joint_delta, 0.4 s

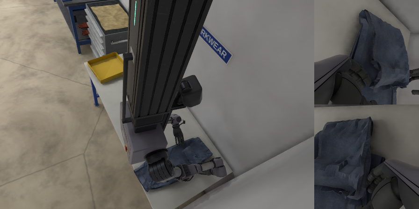R joints 31 -2 53 23 -97 16, 471 -157 918, -74 44 -52, 61 9 -79, 34, tips 15 22 124, 23 71 125, 5 71 125, -13 71 121, -33 72 110. L joints 4 -1 84 52 -82 55, 418 59 925, -23 -97 -10, -50 3 87, 34, tips 15 -23 124, 23 -71 126, 5 -72 125, -13 -71 121, -33 -72 110. Torso joints 640. Base. Camera -207 -438 2415, 30 50 -81, 94 -30 16

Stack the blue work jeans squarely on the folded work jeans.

R433504615493476489501t500500500i500500500m500500500r500500500l500499500 L500500500500500500499t500500500i500499499m500500500r500500500l500500500 B500500500
